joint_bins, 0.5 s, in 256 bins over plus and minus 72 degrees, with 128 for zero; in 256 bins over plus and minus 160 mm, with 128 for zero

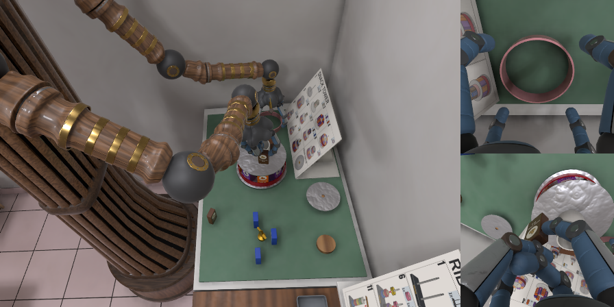R joints 22 63 -109 91 50 -73 2, 632 17 251, 18 -3 -98, 19 98 1, 0, tips 0 19 150, 24 0 181, 0 -24 111, -32 0 180. L joints 5 25 14 53 -6 -77 30, 684 375 72, 0 0 -100, -70 -72 0, 162, tips 0 91 179, 91 0 179, 0 -91 179, -91 0 179. Torso joints 685. Base. Camera 602 -698 1195, -8 60 -79, 100 0 -9

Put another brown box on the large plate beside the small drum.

122 130 128 128 128 130 116 0 128 128 128 128 128 128 128 128 128 128 128 128 128 128 128 128 128 128 128 211 128 128 128 128 128 128 128 128 128 128 128 128 128 128 128 128
